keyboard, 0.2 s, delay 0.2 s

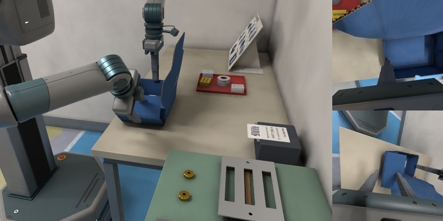R -94 440 777, 14 75 64, 16 -66 74, 64. L -48 444 1057, 0 100 0, -20 0 -98, 0. Base. Camera 1313, 0 50 87, 100 1 0

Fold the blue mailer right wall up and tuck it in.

R> d4 f3 w15 i2 x6
